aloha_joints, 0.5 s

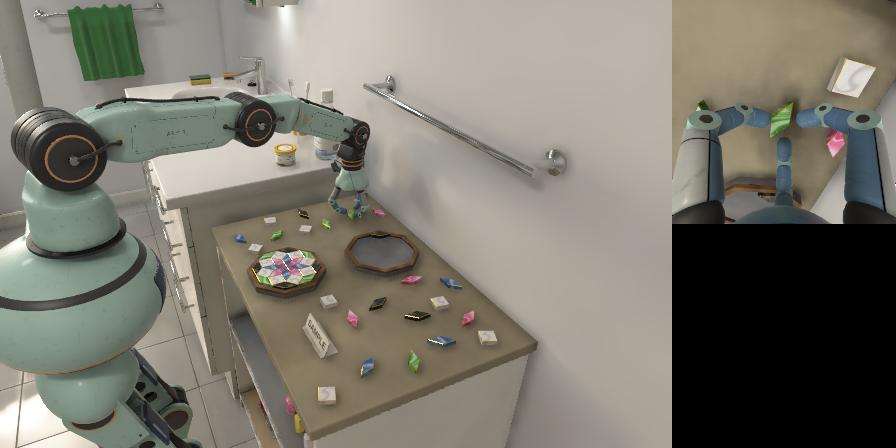R joints -18 86 25 -1 63 40, 667 225 13, 3 2 -100, 93 -37 2, 32, tips 0 -24 133, 21 12 133, -20 12 132. Torso joints 319. Base. Camera 73 -918 732, 37 78 -51, 90 -43 -1
[-0.315, 1.502, 0.442, -0.017, 1.094, 0.697, 0.23, 0.000, -0.024, 0.133, 0.021, 0.012, 0.133, -0.020, 0.012, 0.132, 0.319, 0.000, 0.000, 0.000]

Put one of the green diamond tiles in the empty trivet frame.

[-0.315, 1.533, 0.402, -0.017, 1.103, 0.696, 0.23, 0.000, -0.025, 0.133, 0.021, 0.012, 0.133, -0.021, 0.012, 0.132, 0.319, 0.000, 0.000, 0.000]
